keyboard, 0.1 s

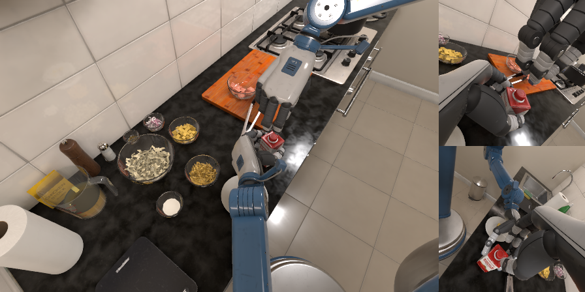R 175 486 427, 1 100 0, -63 0 -78, 39, tips 22 36 176, 34 97 178, 9 97 178, -14 57 94, -31 56 84. L 170 598 424, 70 45 55, 62 0 -78, 48, tips 22 -30 176, 29 -98 178, 5 -100 178, -18 -101 173, -39 -97 155. Camera 693, 0 82 57, 100 0 0

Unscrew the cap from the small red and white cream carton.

R> a1 f1 s1 e1 L> x15
